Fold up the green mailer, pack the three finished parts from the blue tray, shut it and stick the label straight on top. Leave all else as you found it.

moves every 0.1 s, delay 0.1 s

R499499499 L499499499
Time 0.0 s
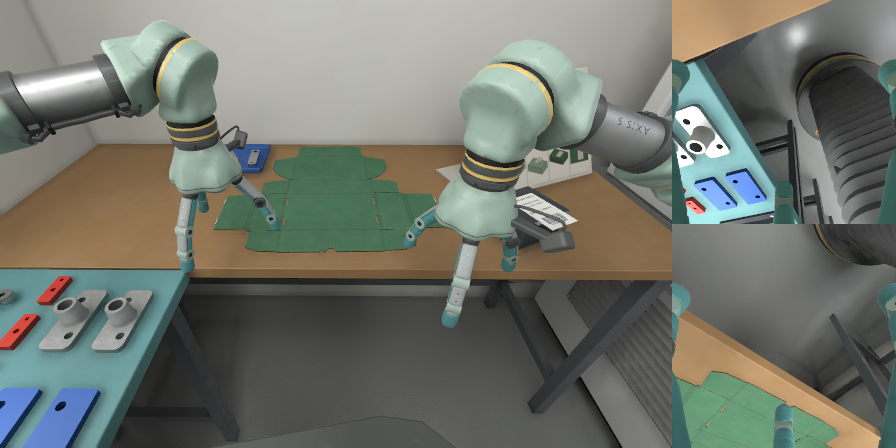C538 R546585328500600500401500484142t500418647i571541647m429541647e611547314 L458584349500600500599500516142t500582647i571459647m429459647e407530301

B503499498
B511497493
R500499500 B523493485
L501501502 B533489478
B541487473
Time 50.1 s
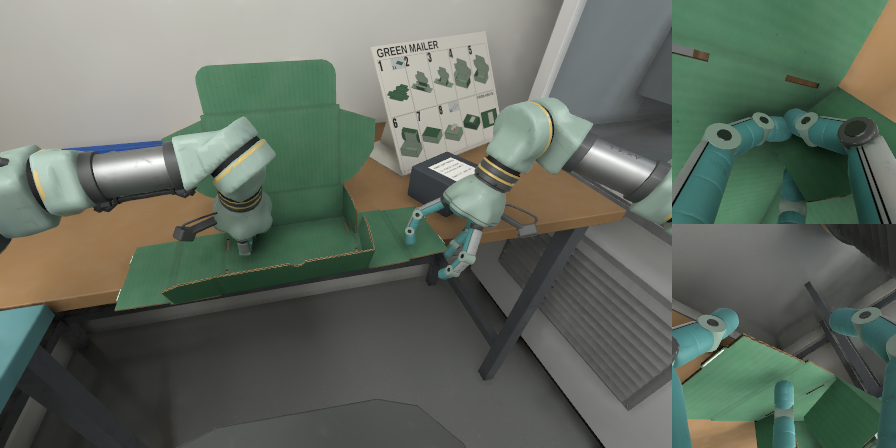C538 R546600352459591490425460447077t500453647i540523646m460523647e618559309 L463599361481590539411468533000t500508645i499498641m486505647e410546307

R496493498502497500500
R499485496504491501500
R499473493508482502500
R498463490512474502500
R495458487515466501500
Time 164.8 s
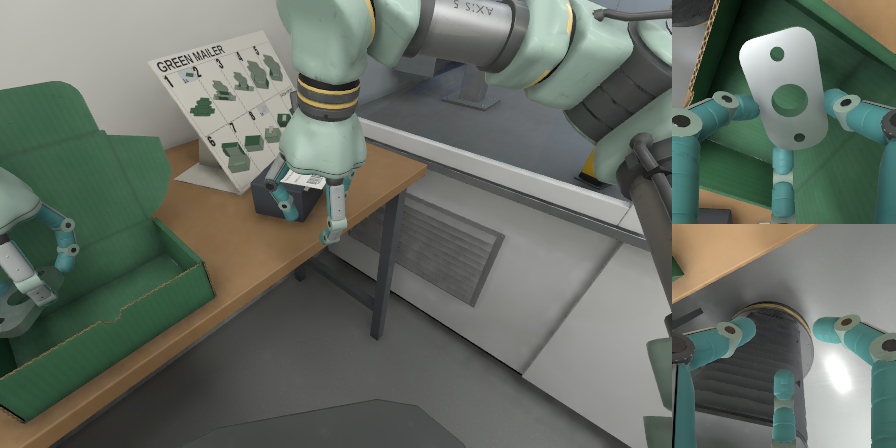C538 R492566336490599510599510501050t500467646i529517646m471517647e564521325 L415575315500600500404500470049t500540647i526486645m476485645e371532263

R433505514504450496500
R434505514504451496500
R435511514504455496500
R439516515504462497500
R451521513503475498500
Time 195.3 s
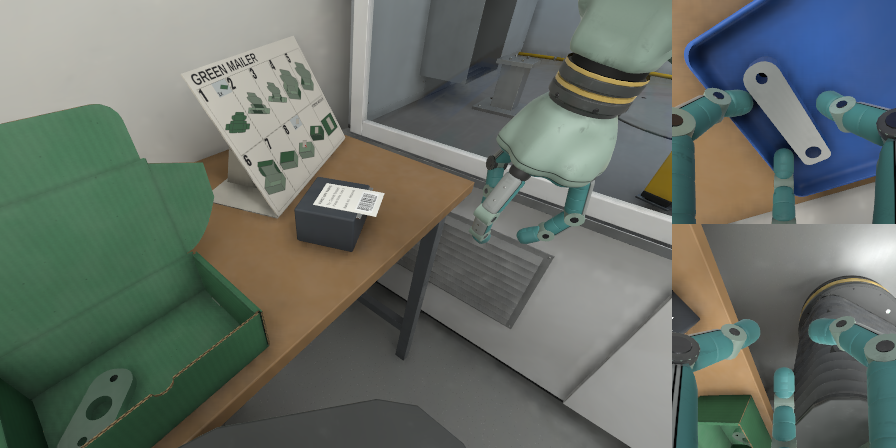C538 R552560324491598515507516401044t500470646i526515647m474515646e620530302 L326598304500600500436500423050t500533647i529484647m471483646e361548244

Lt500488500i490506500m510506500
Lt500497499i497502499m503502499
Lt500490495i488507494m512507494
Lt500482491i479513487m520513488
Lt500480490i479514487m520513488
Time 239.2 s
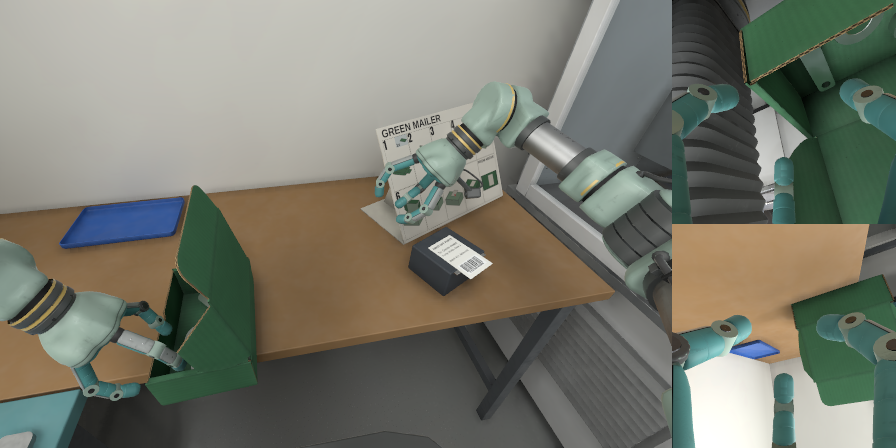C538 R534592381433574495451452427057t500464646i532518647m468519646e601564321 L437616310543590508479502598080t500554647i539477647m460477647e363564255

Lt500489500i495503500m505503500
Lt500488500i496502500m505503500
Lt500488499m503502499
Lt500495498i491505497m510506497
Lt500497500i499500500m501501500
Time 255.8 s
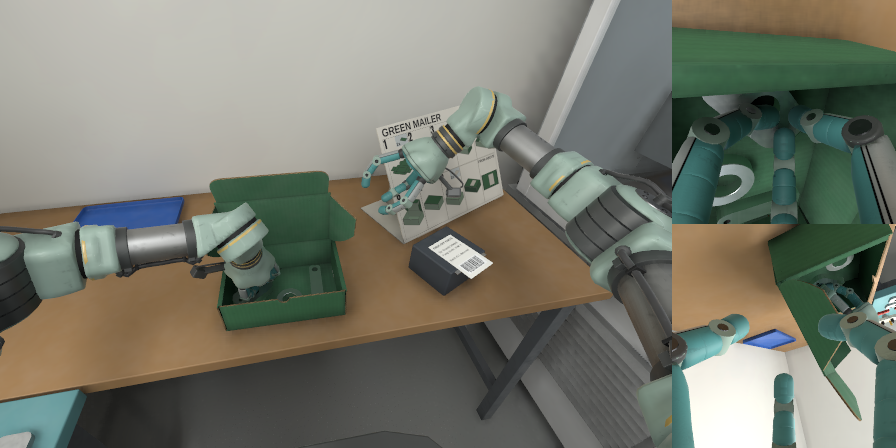C538 R527594389430571498449447432059t500462646i533519647m468519646e593565325 L461636367491592538430467564009t500513646i511493647m489494646e410566306

L508499502
L505499501500499500500
hold
L500495498m500498501
L498490497
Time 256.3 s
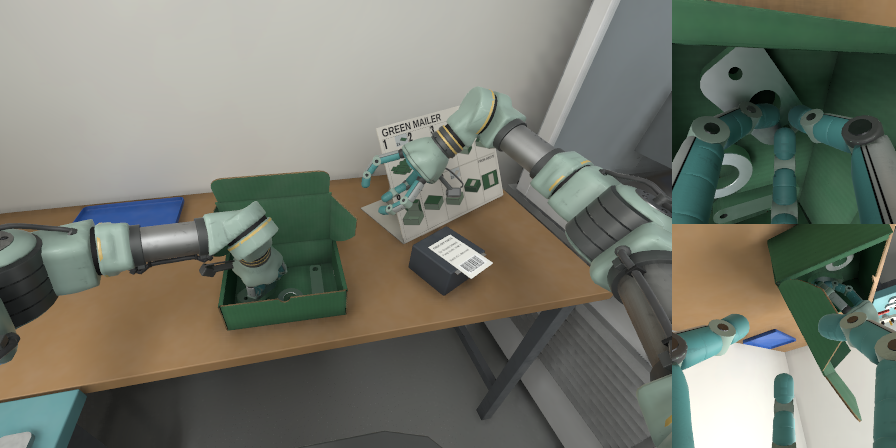C538 R527594389430571498449447432059t500462646i533519647m468519646e592565325 L464636368491592538430467563009t500513646i512494647m489494646e412566307

L497479495
L497469492m500501500
L498458485
L498452476500500499500
L493448467499500496500
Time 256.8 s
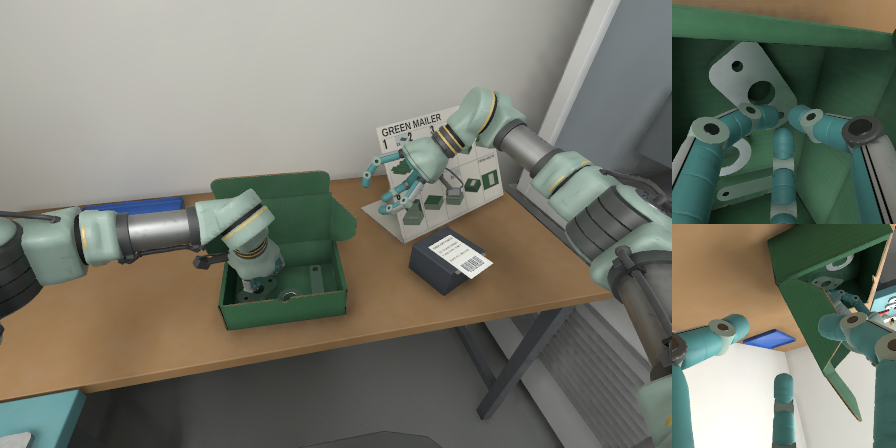C538 R527594389430571498449447432059t500462646i533519647m468519646e593565325 L464625365491592538430467563010t500513646i511493647m488493647e409558305

L483449461498499492500t500504501i504498500m497498500
L465457460495497483500t500507501i506497500m494496500
L448466463492495474500t500504500i503498500m497498500
L434472473490494467500t500509500i509495500m491495500
L428473486489493463500t500503500i503499500m498499500
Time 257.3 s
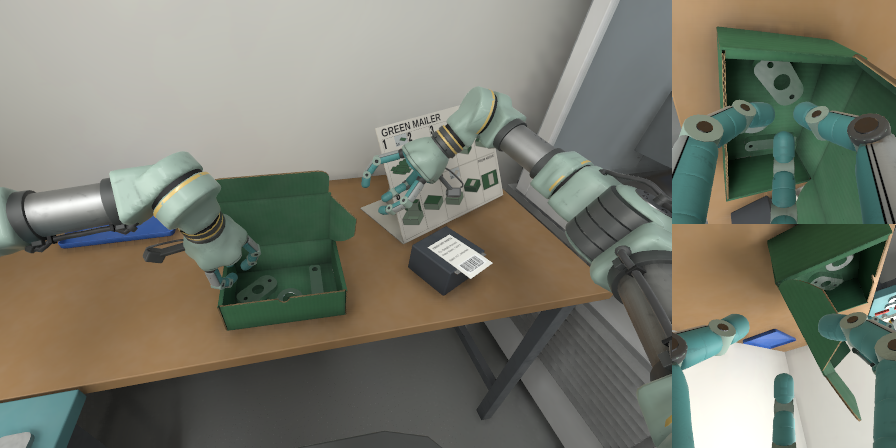C538 R526594389429571498449447432059t500462646i533519647m468519646e592565325 L455608352505594534424482562019t500518647i515491647m485491647e391553295

L433474510490493463500t500510500i509495500m491495500
L443476532491494466500t500502500i502499500m498499500
L456479546493495471500t500509500i508495500m491495500
L465482550494496475500t500510500i509495500m491495500
L471485547495496478500t500504500i504498500m496498500
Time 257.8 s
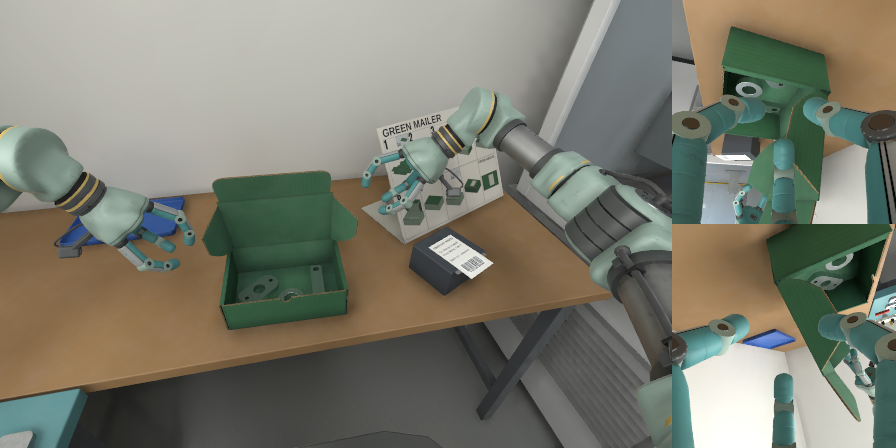C538 R527594389430571498449447432059t500462646i533519647m468519646e593565325 L430598359551583522422533553039t500528647i524486647m476486647e378561281

L475488539496496482500t500507500i507496500m493496500
L480491529497497486500
L488494516
hold
L499498501500499499500
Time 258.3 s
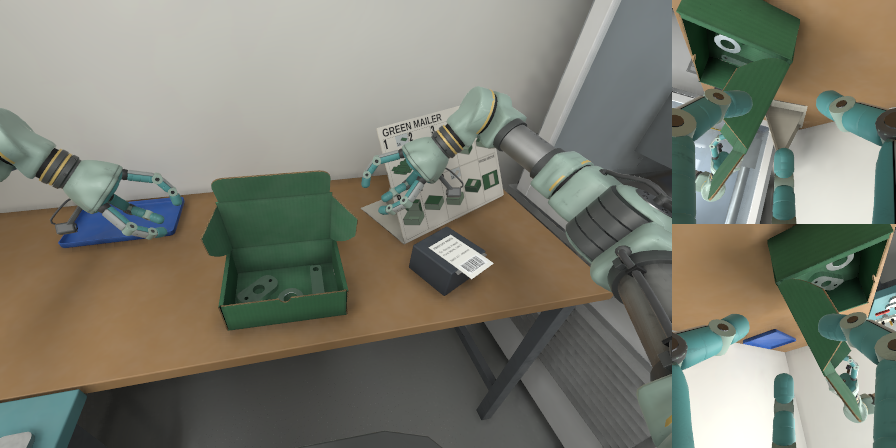C538 R527594389430571498449447432059t500462646i533519647m468519646e593565325 L421594372567572520430552548057t500537647i532482647m468482647e386560289

L500499499
hold
R500499498
hold
hold
L502499497
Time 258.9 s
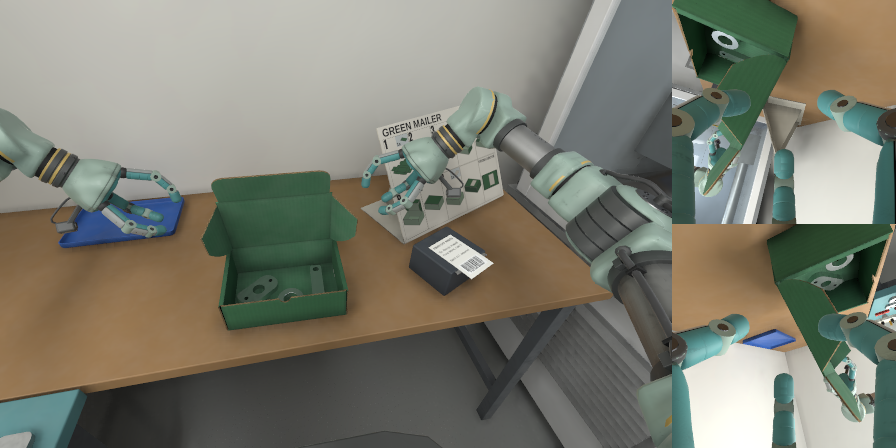C538 R527594389430571498449447432059t500462646i533519647m468519646e593565325 L421594373567571521430553548059t500537647i533481647m467481647e387560290

hold
hold
L501499498
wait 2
L500499498
R497498498 L498499496 B501500498
R492498497500499500500 L494499492500499500500 B501499494
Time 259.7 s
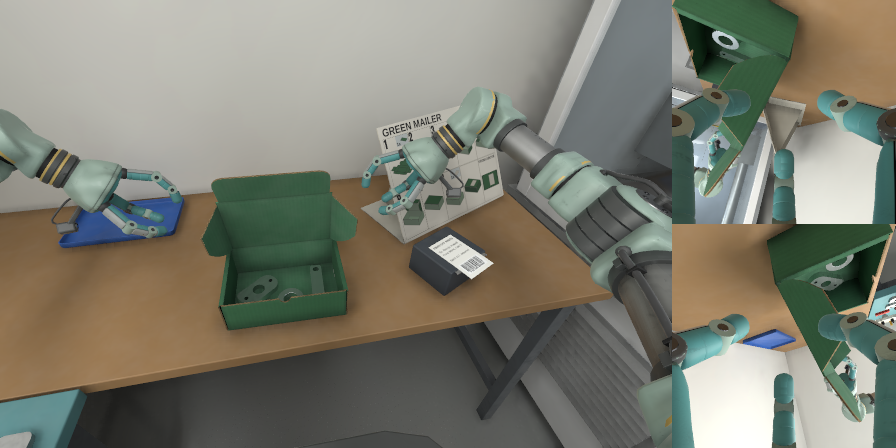C538 R527594389430571498449447432059t500462646i533519647m468519646e593565325 L421594373567571521430553548059t500537647i533481647m467481647e386560290

R487499497500498500500 L489499489500498500500 B502499491
R482499496500497500500 L485498485500497500500 B503499488
R478499496501496500500 L481498481500496500500 B504499484
R473499495501496500500 L477499478500495500500 B505498481
R471499494500495500500 L475499476500495500500 B506498480
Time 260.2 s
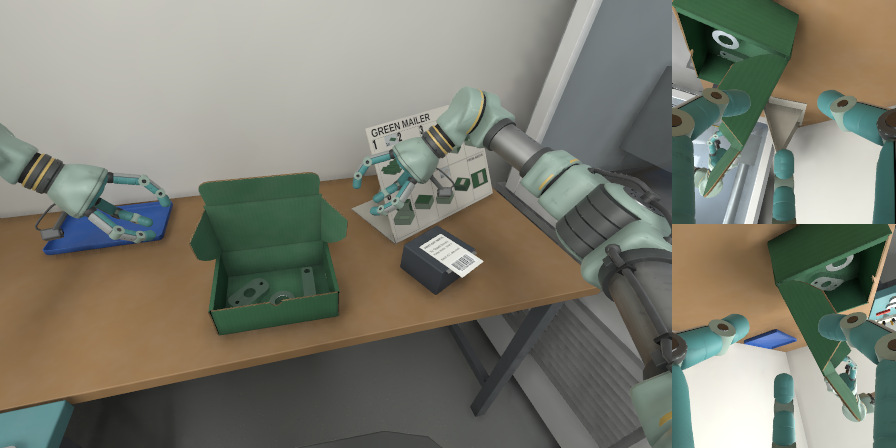C538 R521594388430571496451447431059t500462646i533519647m468519646e589565326 L416594369567571523428553546059t500537647i533481647m467481647e382561285

R469499493500495500500 L474498474500495500500 B506498479
R467499493500495500500 L473498472500495500500 B506497478
R467498492500495500500 L473498470500494500500 B506497477
R468498491500494500500 L474498470500494500500 B505498478
R470499491500494500500 L476499472500495500500 B505498479
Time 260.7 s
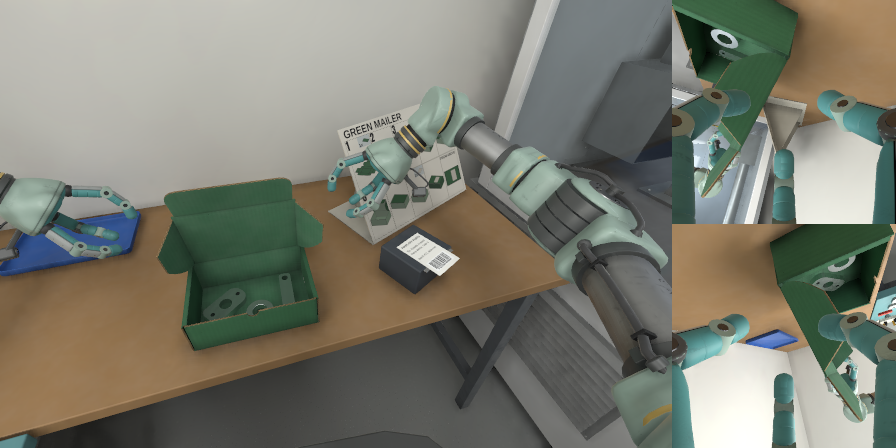C538 R507594386431571490456448427059t500462646i533519647m468519646e580564329 L404594357564571529424552539059t500537647i533481647m467481647e371562270

R471499490500495500500 L477498473500495500500 B505498481
R475499492500496500500 L480498476500496500500 B504498483
R479499493500497500500 L484499480500497500500 B504499486
R483498493500497500500 L488499483500497500500 B503499489
R488498495 L492498487 B502499492
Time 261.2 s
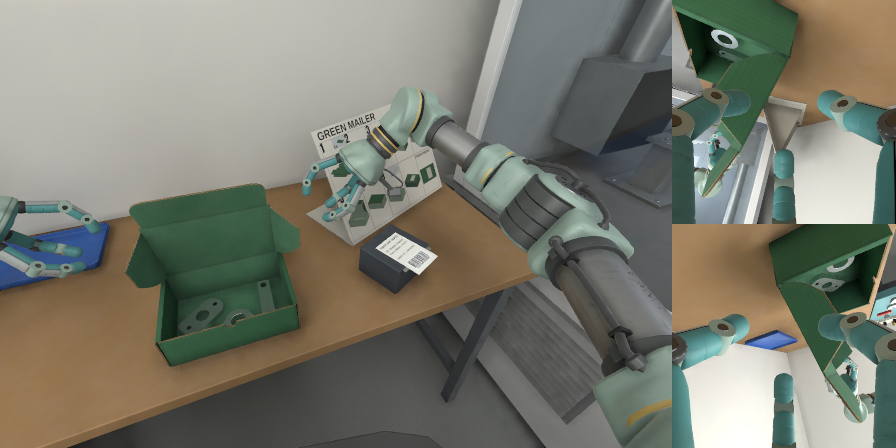C538 R496594383432571486461447424059t500462646i533519647m468519646e572564331 L395594348562571532422553534059t500537647i533481647m467481647e366562259

L496498491
R499498497
hold
hold
hold
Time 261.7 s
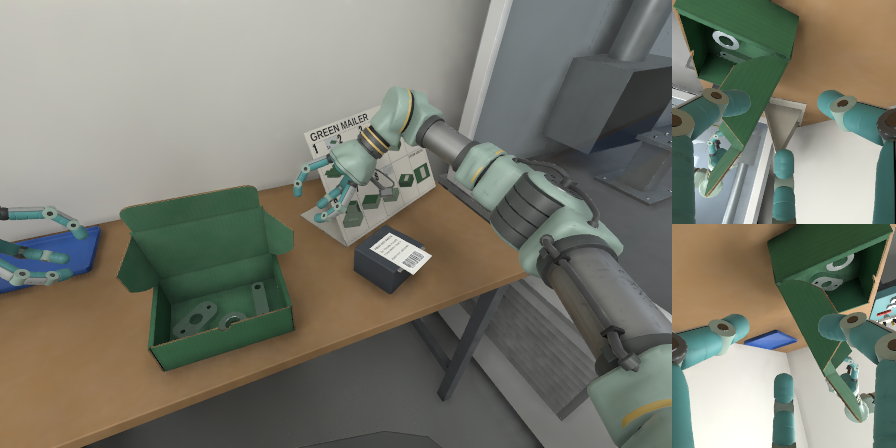C538 R493594382432572485462447424059t500462646i533519647m468519646e570563332 L393594345562571534422553533059t500537647i533481647m467481647e364562256

R500499499 L503499500
R494501498500501500500 L508501501
R485504497499502500500 L515503504499499500500
R474508496498502500500 L526508508499498499500
R467510494498503500500 L535511511498498499500
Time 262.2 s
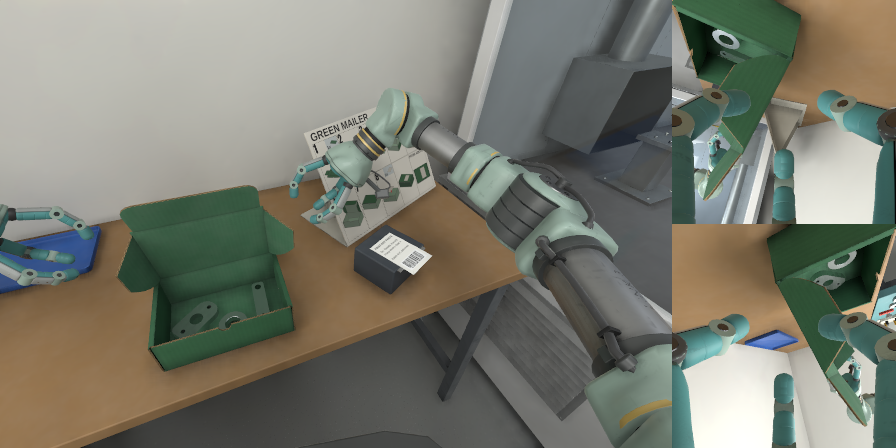C538 R490595382432572485461447425059t500462646i533519647m468519646e569564332 L395595346562571533422553532059t500537647i533481647m467481647e364563256

R469509489 L538511511498498499500
R475506483 L537508509
R483503479 L533504505
R487502478 L530502501
R487502479 L526500500
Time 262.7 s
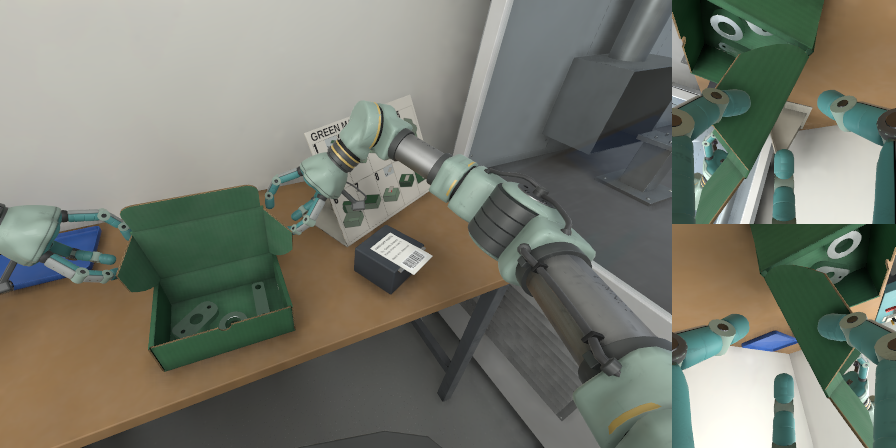C538 R478598376432571486459446426059t500462646i532518646m468519646e564568332 L411599350562571533421554530059t500537647i533482647m467481647e367566261

R485502481 L523499500
R485501485 L519499500i500499500
R488500490 L515499500i500498500
R493499494i501503501 L510500500
Ri501504501 L506499500
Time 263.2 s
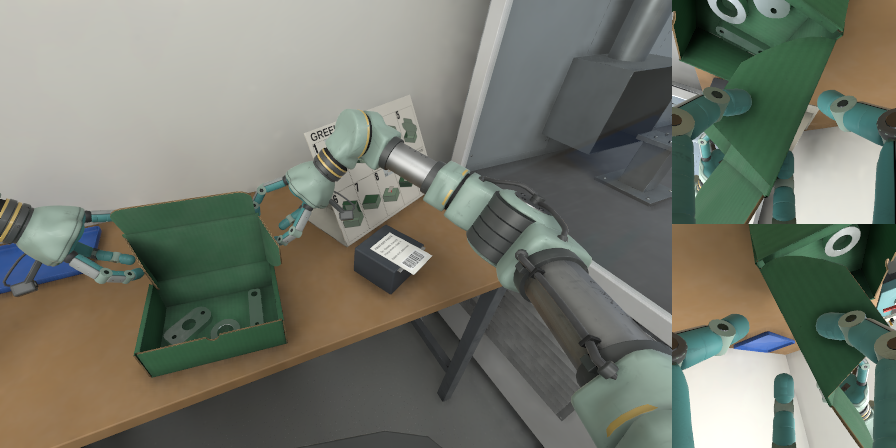C538 R473599371432571485459446426059t500462646i533517646m468519646e564570332 L417599351562571533421554530059t500537647i533482647m467481647e367567262

Li500497500
hold
Ri499504500
hold
R501498497t500501500i497500500m502499500 L502498499501501501500t500497499i497500500m503502499
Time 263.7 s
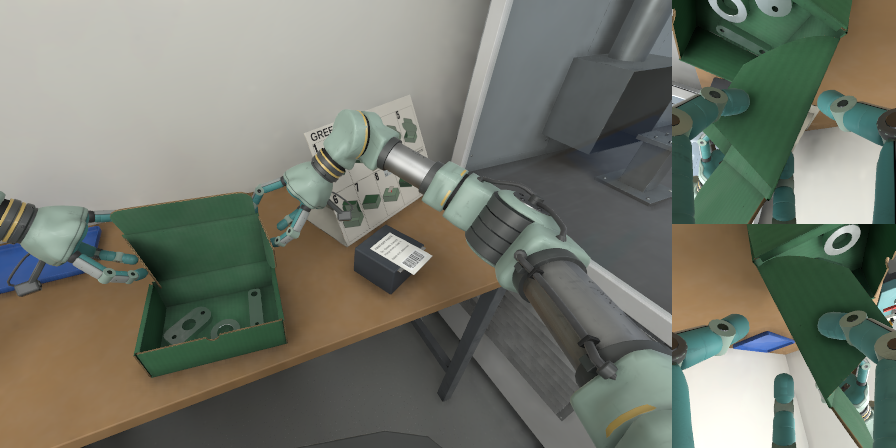C538 R472599371432571485459446426060t500462646i533519647m468519646e563570332 L418599351562571533421554530060t500537647i534481647m467481647e368567262

R502498496502500501500t500506499i491496498m508496498 L502497501503505501500t500493498i493503498m508504498
R502498494504499501500t500512497i484491495m515491495 L502496502506510503500t500488496i485508496m515508495
R503498491507498501500t500520494i475487490m524486490 L502495504509515504500t500481494i476513491m523513491
R503498491508497502500t500518494i479489491m520488491 L502495504510517505500
R503498491507498502500t500517494i481489491m519489491 L502495504509516505500t500485494i479511490m521511489
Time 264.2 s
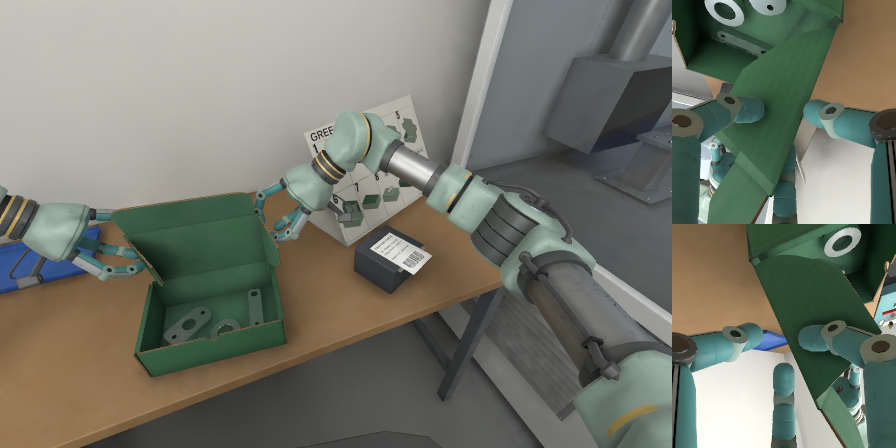C538 R473599369431572488461450422014t500480641i511506639m489506639e567572331 L418599352564571530425548545022t500519642i518491642m483493641e369567265

R503498494505498501500t500509498i491495497m509495497 L502496503507511503500t500495498i489505495m512504495
R502498496t500487507i517510510m483510510 L502497501504506502500t500503502i497500500m503498500
Lt500511505i506495503m493492505
R501498498501500500500t500487506 Lt500514505i511492504m488489506
Rt500496501i510506503m491506503 Lt500508504i509493506m487490507
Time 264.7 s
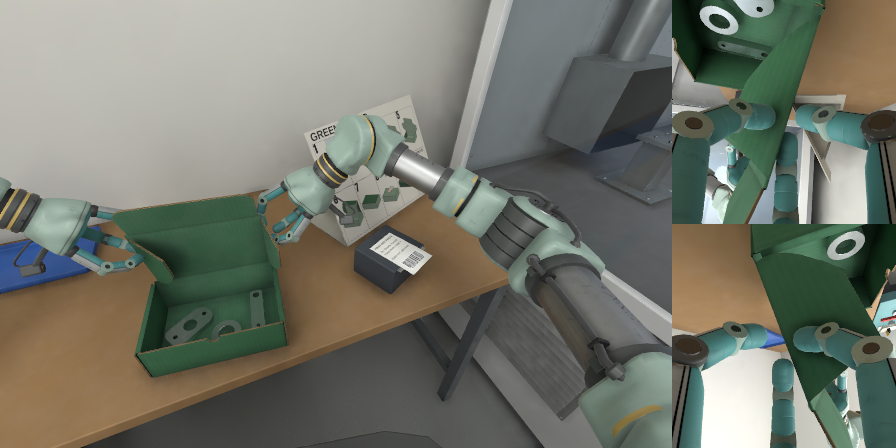C538 R473599368431571491463454419029t500474646i518509645m481511645e569572331 L418598353564571528429543556021t500521643i517492642m486493641e370566267

Ri507506502m497502501 Lt500503503i506494506
Ri506506502 Li503496504m497498502
Ri505506502 Li500497502
Rt500499500 Li498499501m501501500
Ri503505502 Li497499500m501501500
